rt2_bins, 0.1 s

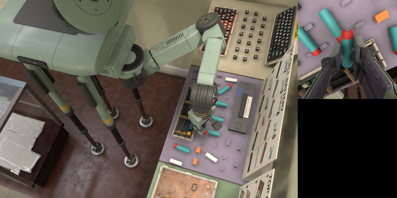R 561 -150 883, 1 0 -100, -53 -85 0, 17. Camera 654 -615 1991, -26 41 -87, 94 32 -12

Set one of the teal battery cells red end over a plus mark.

0 115 139 128 128 128 93 236
